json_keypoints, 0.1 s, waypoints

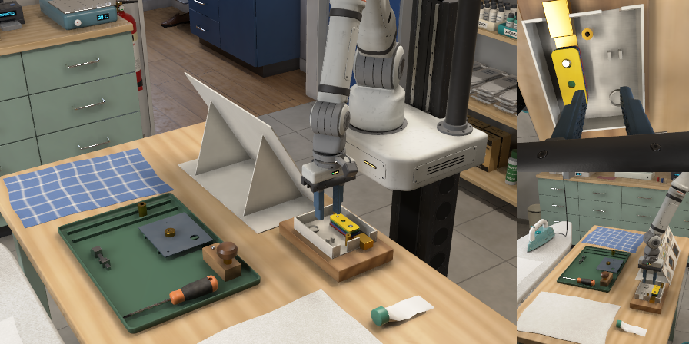R 391 233 96, 0 1 -100, 100 -5 0, 36. Base. Camera 1240 1314 933, -46 -75 -47, -84 54 -2
{"arm": {"points": [391.5, 232.1, 216.3, 363.3, 234.7, 96.4, 418.8, 231.8, 96.2]}, "base": [0.0, 0.0, 0.000]}

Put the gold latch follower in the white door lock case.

{"arm": {"points": [485.7, 203.3, 217.6, 460.6, 207.6, 97.5, 511.6, 200.0, 97.7]}, "base": [0.6, 0.0, 0.000]}
